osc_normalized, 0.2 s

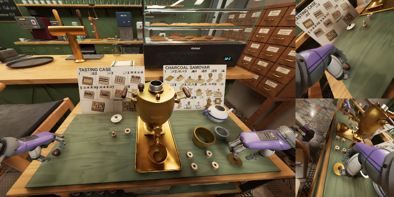R 316 -402 69, 0 0 -100, 46 89 0, 28, tips 15 26 124, 23 68 125, 6 68 126, -10 40 66. L 450 359 38, 0 0 -100, -89 46 0, 42, tips 15 -18 124, 24 -75 125, 6 -76 125, -10 -40 66. Base. Head -8 37. Camera 196 -12 479, 79 -11 -60, -14 -99 0

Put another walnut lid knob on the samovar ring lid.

[0.000, 0.000, 0.000, 0.000, 0.000, 0.000, 0.43, 0.000, 0.000, 0.000, 0.000, 0.000, 0.000, 0.000, 0.000, 0.000, 0.000, 0.000, 0.000, 0.000, 0.000, 0.000, 0.000, 0.000, 0.000, 0.33, -0.001, -0.051, 0.000, 0.000, 0.039, 0.000, 0.000, 0.038, 0.000, 0.000, 0.000, 0.000, 0.000, 0.000, 0.000, 0.000, 0.000]
